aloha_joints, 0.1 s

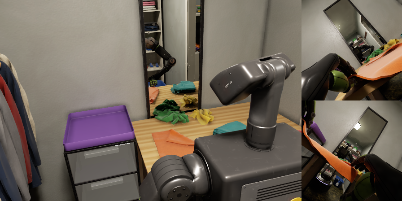R joints 37 40 -104 102 -70 -79 123, 438 -116 778, 84 15 -53, 52 9 85, 81, tips 15 -1 125, 21 95 126, 4 95 125, -13 95 122, -27 95 107. L joints 2 34 -49 113 -73 -43 96, 459 105 832, 81 -14 -57, -56 10 -82, 1, tips 15 -40 124, 22 -56 126, 4 -56 125, -13 -50 122, -27 -53 109. Torso joints 405. Base. Camera -396 346 1580, 90 -17 -40, -22 -97 -6
[0.027, 0.591, -0.850, 1.967, -1.277, -0.743, 1.679, 0.01, 0.015, -0.040, 0.124, 0.022, -0.056, 0.126, 0.004, -0.056, 0.125, -0.013, -0.050, 0.122, -0.027, -0.053, 0.109, 0.649, 0.705, -1.823, 1.778, -1.230, -1.386, 2.139, 0.85, 0.015, -0.001, 0.125, 0.021, 0.095, 0.126, 0.004, 0.095, 0.125, -0.013, 0.095, 0.122, -0.027, 0.095, 0.107, 0.405, 0.000, 0.000, 0.000]

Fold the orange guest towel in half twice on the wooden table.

[0.028, 0.591, -0.849, 1.968, -1.276, -0.743, 1.677, 0.00, 0.017, -0.055, 0.118, 0.021, -0.046, 0.122, 0.004, -0.052, 0.123, -0.013, -0.050, 0.122, -0.027, -0.052, 0.109, 0.642, 0.694, -1.821, 1.747, -1.233, -1.381, 2.155, 0.87, 0.015, -0.003, 0.125, 0.021, 0.096, 0.126, 0.004, 0.097, 0.125, -0.013, 0.097, 0.122, -0.028, 0.097, 0.106, 0.405, 0.000, 0.000, 0.000]
